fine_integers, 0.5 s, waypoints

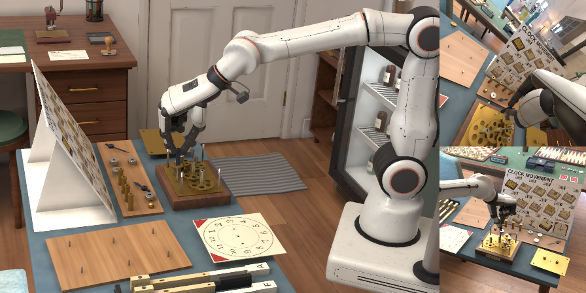R 589 170 136, 10 -10 -99, 90 43 4, 0, tips 21 51 177, 23 80 178, 9 63 94, -14 59 83, -30 58 76. Base. Camera 70 1614 913, 25 -86 -45, -95 -31 7
58875,16990,13610,15999,25417,-533,0,2130,5105,17666,2274,7978,17837,920,6285,9405,-1381,5902,8346,-3028,5770,7586,0,0,0

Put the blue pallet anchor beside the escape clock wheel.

58797,16811,12734,16000,25415,-538,0,2153,5682,17518,2361,7414,17660,916,6271,9372,-1401,5937,8309,-2955,5729,7622,-13,10,1
